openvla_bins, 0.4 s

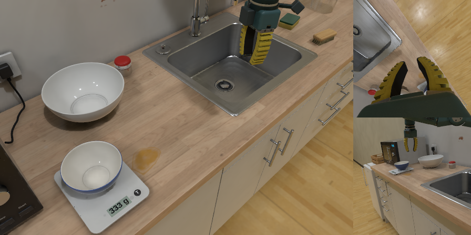R 191 -155 754, -4 77 64, 33 62 -71, 28. Base. Camera 688, 0 -69 -72

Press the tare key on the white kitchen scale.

97 150 104 118 152 155 1 128 128 128
